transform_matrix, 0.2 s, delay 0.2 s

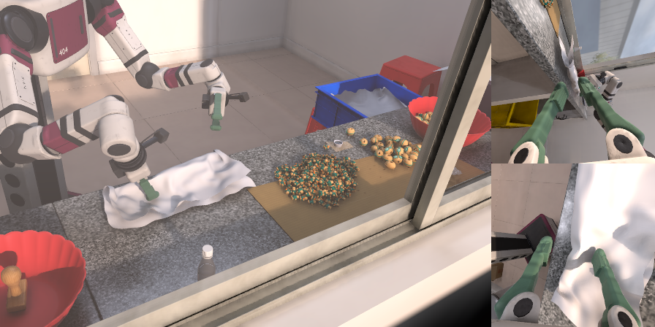R 465 -321 784, 0 52 -85, 65 -65 -39, 69. L 553 -27 807, 26 -96 -6, 6 -5 100, 19. Camera 845 -1125 1433, -15 82 -56, 97 23 8
right matrix: 0.759 0.651 0.003 0.465 0.554 -0.650 0.520 -0.321 0.341 -0.393 -0.854 0.784; gripper: 0.069
left matrix: 0.964 0.057 0.258 0.553 0.261 -0.049 -0.964 -0.027 -0.042 0.997 -0.062 0.807; gripper: 0.019

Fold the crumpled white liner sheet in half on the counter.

right matrix: 0.760 0.650 0.002 0.461 0.554 -0.649 0.522 -0.317 0.340 -0.396 -0.853 0.782
